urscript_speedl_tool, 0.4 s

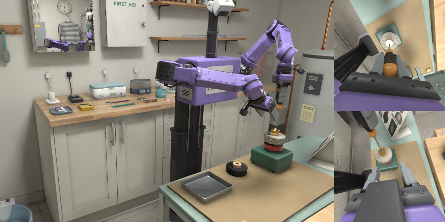R 461 349 1133, 58 71 40, 56 0 -83, 60. L 544 296 1231, 1 100 0, -1 0 -100, 30. Base. Camera 657, 1 29 96, 100 -2 0

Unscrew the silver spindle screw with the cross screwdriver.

speedl(in_tool([0.000, 0.000, 0.000, 0.00, 0.00, 0.00]), a=5) # right
rq_move(92) # right
speedl(in_tool([0.000, 0.000, -0.013, -0.01, 0.01, -0.07]), a=5) # left
rq_move(198) # left
set_base([0.000, 0.000, 0.000])
